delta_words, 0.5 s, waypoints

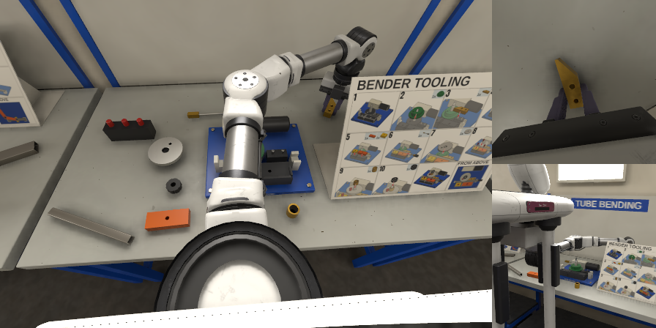R 296 499 568, 0 100 1, 88 1 -47, 26. Base. Head -4 56. Camera 514, 0 83 56, 100 0 0

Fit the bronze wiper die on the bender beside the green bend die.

R left 32 up 84 near 4 ccw 11 close 14 B500500500
